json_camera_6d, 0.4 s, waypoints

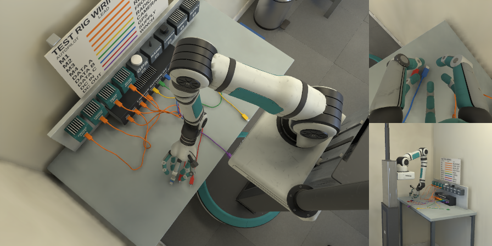R -34 199 1193, -29 86 42, -81 -46 37, 52, tips 0 -34 146, 32 -10 146, 20 27 147, -20 27 147, -32 -10 147. Base. Camera 2126, 2 -29 -96
{"arm": {"position": [-0.034, 0.199, 1.193], "rotation": [-0.507, 0.236, -0.829, -0.811, -0.456, 0.367], "gripper": 0.052, "thumb": [0.000, -0.034, 0.146], "index": [0.032, -0.010, 0.146], "middle": [0.020, 0.027, 0.147], "ring": [-0.020, 0.027, 0.147], "little": [-0.032, -0.010, 0.147]}, "base": [0.000, 0.000, 0.000]}

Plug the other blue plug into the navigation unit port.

{"arm": {"position": [-0.038, 0.194, 1.223], "rotation": [-0.498, 0.248, -0.831, -0.824, -0.436, 0.363], "gripper": 0.036, "thumb": [0.000, -0.024, 0.146], "index": [0.024, -0.008, 0.146], "middle": [0.016, 0.022, 0.147], "ring": [-0.016, 0.022, 0.147], "little": [-0.025, -0.008, 0.147]}, "base": [0.000, 0.000, 0.000]}
